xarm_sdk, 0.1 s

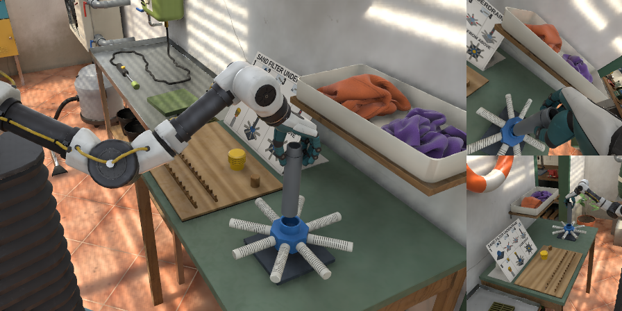R 524 -607 287, 0 0 -100, 97 -25 0, 31, tips 15 23 124, 21 69 125, 4 70 126, -13 62 121, -28 65 109. Base. Camera -153 -1169 832, 56 64 -53, 75 -67 -1
arm.set_servo_cartesian([523.6, -607.1, 286.8, 179.8, -0.1, 75.3])
arm.set_gripper_position(276)
arm.move_thumb(15.4, 23.5, 124.1)
arm.move_index(20.6, 69.2, 125.4)
arm.move_middle(3.5, 70.0, 125.9)
arm.move_ring(-12.5, 62.5, 121.2)
arm.move_little(-28.0, 64.9, 109.4)
base.move(0.0, 0.0, 0.0)

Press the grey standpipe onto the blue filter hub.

arm.set_servo_cartesian([522.3, -609.5, 278.9, 179.7, 0.1, 75.2])
arm.set_gripper_position(147)
arm.move_thumb(17.6, 50.5, 115.2)
arm.move_index(20.0, 52.3, 120.5)
arm.move_middle(4.1, 59.7, 122.5)
arm.move_ring(-12.5, 62.4, 121.2)
arm.move_little(-28.0, 64.8, 109.4)
